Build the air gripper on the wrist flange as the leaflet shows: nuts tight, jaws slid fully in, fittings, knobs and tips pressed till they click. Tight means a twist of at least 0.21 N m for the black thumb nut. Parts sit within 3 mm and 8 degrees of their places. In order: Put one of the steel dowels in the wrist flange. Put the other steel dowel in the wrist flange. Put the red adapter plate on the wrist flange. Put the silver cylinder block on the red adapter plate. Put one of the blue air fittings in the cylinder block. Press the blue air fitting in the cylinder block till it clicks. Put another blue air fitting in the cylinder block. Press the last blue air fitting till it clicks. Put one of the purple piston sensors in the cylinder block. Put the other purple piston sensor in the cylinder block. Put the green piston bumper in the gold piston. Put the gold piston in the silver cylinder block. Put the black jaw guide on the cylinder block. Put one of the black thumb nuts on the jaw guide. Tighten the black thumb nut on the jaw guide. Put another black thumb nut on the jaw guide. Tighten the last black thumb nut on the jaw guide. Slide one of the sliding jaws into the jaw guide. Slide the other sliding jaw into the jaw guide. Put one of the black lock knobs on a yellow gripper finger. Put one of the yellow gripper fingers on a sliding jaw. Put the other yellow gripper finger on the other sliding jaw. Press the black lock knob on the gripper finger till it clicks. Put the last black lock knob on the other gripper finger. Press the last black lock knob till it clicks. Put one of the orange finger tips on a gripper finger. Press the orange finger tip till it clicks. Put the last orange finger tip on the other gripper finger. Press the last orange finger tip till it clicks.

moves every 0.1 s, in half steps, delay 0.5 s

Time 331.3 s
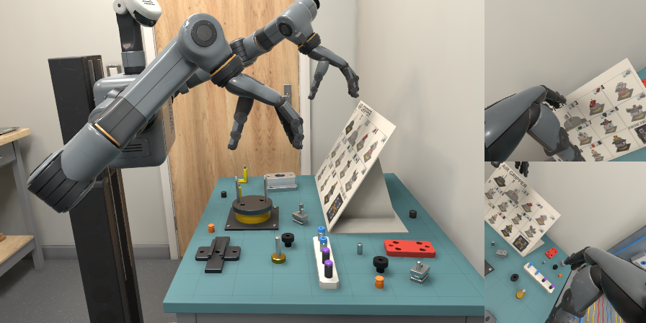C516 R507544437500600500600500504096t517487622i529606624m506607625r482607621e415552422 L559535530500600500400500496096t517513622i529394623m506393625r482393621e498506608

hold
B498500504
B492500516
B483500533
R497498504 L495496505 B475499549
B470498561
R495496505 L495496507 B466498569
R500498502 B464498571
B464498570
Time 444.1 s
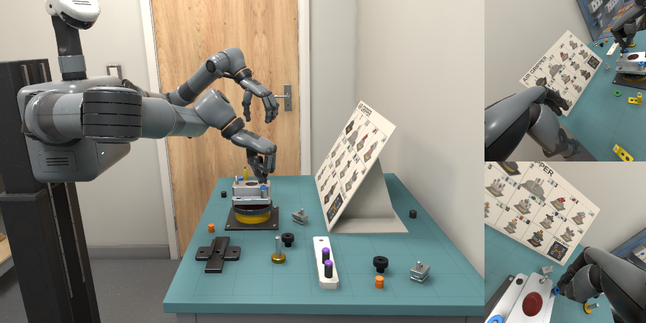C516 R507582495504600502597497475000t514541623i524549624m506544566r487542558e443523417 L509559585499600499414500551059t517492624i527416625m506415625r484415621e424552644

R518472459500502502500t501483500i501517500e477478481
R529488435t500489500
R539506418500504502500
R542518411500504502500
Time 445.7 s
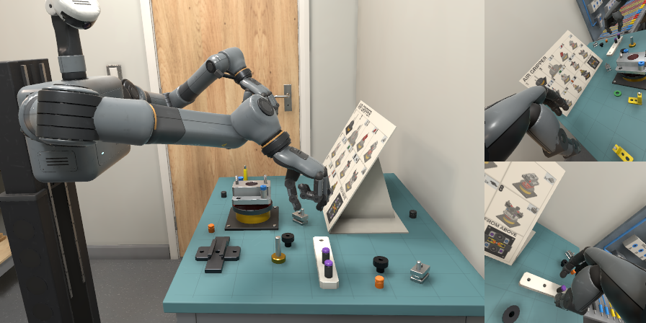C516 R531586446499600501595501468017t516523623i526569625m506544575r487541567e430522407 L509559585499600499414500551059t517492624i527416625m506415625r484415621e424552644

R500510502
hold
hold
R498514498
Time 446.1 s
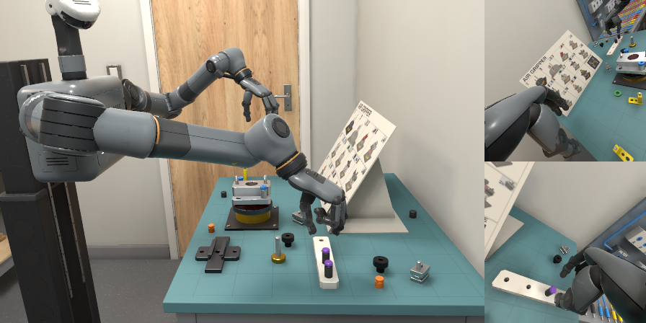C516 R535595438499600501594501467017t516523623i526569625m506544575r487541567e431526407 L509559585499600500414500551059t517492624i527416625m506415625r484415621e424552644

R499530496498502500500
R500534498
R500528500
R500516500
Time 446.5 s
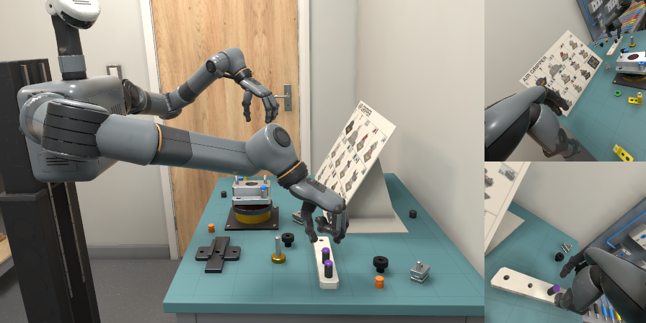C516 R535597438499600501594501467017t516523623i526569625m506544575r487541567e431526407 L509559585499600499414500551059t517492624i527416625m506415625r484415621e424552644

hold
hold
hold
Rt500505500i499495500
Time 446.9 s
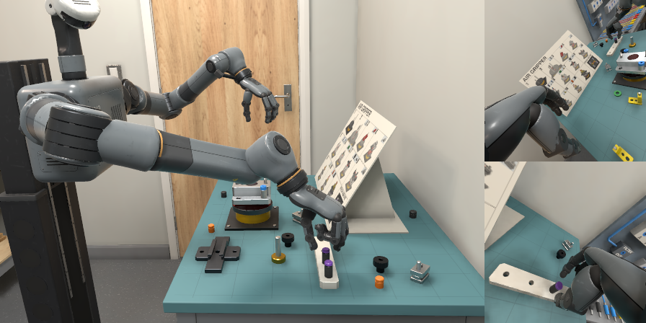C516 R535603438499600500594501466017t516523623i526569625m506544575r487541567e432529408 L509559585499600499414500551059t517492624i527416625m506415625r484415621e424552644

hold
Rt500505500i499495500
Rt500504500i499495500
Ri499495500
Rt500503500i499495500
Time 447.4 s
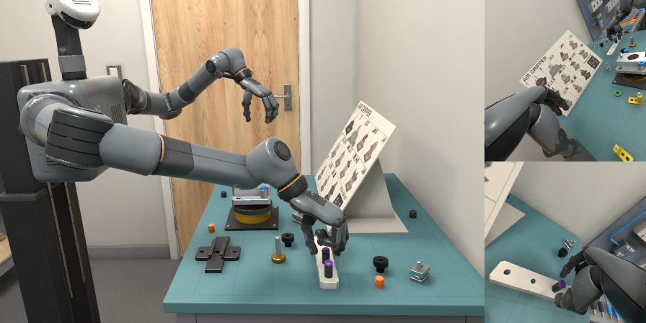C516 R535604438499600500594501466016t516524623i526569625m506544575r487541567e432530408 L509559585499600499414500551059t517492624i527416625m506415625r484415621e424552644

Rt500504500i499495500
Rt500502500i500499500
Rt501506498i499492497m500500499r500500499
Rt502514495i499484493m500500497r500500497
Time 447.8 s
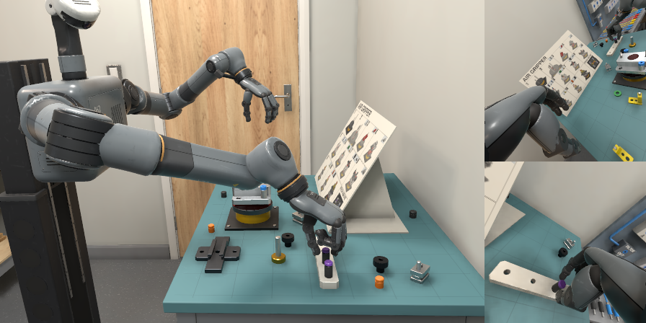C516 R535604438499600500594501466007t516530623i525562625m506544575r487541567e432530408 L509559585499600499414500551059t517492624i527416625m506415625r484415621e424552644

Rt503520493i499479491
Rm500500497r500500497
Rm500500497r500500497
Rm500500497r500500497
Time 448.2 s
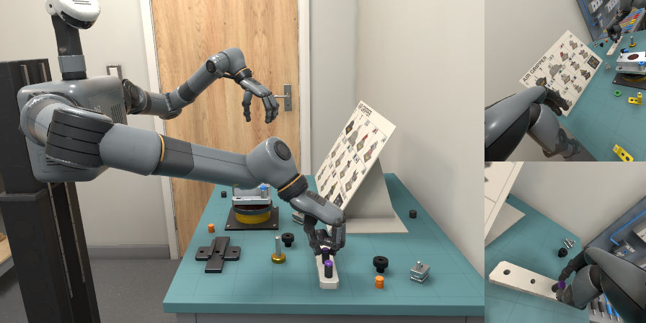C516 R535604438499600500594500466004t516531624i525560626m506544575r487541567e432530408 L509559585499600499414500551059t517492624i527416625m506415625r484415621e424552644

Rt506519494m500500497r500500497
hold
Rt507519494m500500497r500501497
hold
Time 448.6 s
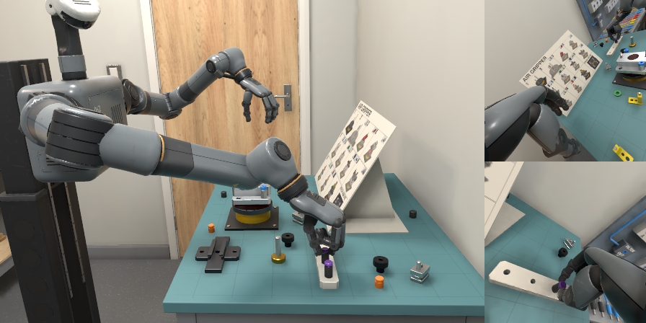C516 R535604438499600500594501466001t514533623i524557624m506544571r487541563e432530408 L509559585499600499414500551059t517492624i527416625m506415625r484415621e424552644

R502498502t507519493m500500497r500501498
R502496502
R502492500m500501498r500501499
R500488500
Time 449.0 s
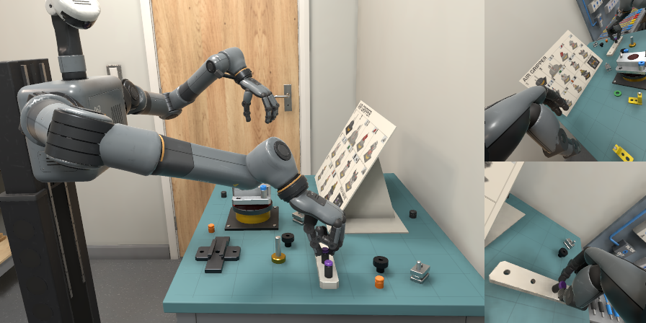C516 R535604438499600500594500466001t514533623i524557624m506544567r487541559e432530408 L509559585499600499414500551059t517492624i527416625m506415625r484415621e424552644

R500486500
R500484502
R500482502
R498476500t508519494
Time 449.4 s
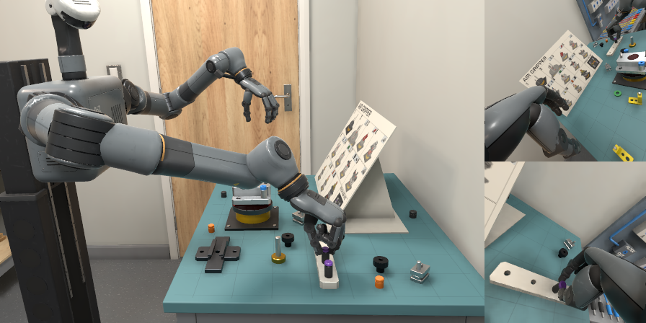C516 R535603438499600500594501466001t514534623i524557625m506544564r487542557e432529408 L509559585499600499414500551059t517492624i527416625m506415625r484415621e424552644

R498466500e496476499
R492454511502500502500e496474499
R480444527502498502500e491476496
R464450546e485478493
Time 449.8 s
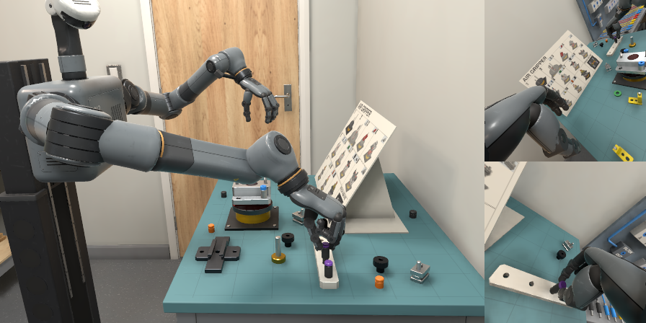C516 R535600438499600500594500466001t514534623i524557625m506545563r486543557e432528408 L509559585499600499414500551059t517492624i527416625m506415625r484415621e424552644

R448460567500498500500e483478493
R439470580500496500500
R436476583
R436478583500496502500
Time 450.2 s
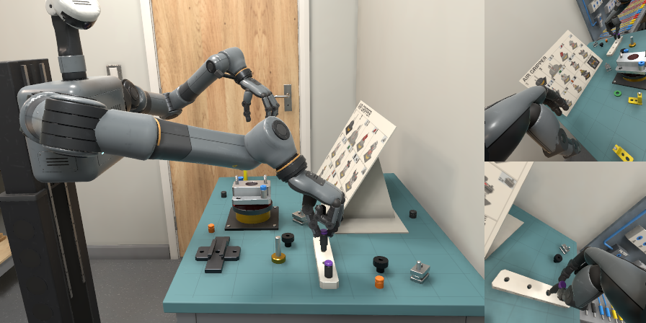C516 R533591440499600500594501466001t515533623i524557625m506545563r486543557e430523407 L509559585499600500414500551059t517492624i527416625m506415625r484415621e424552644

R436478583500496502500
R438478585500496500500
R436478585500496500500e516488511
R436476585500496502500e523486517
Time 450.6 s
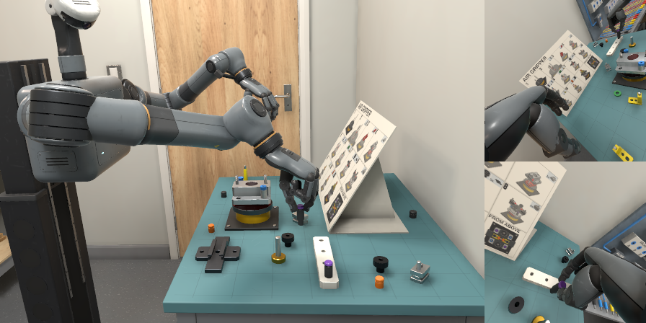C516 R521584456499600501595501468001t515533623i524557625m506545563r486543557e427520406 L509559585499600499414500551059t517492624i527416625m506415625r484415621e424552644

R436476585500496502500e530490522
R440482584500496502500e536492526
R446492577500496500500
R455510562t508519493
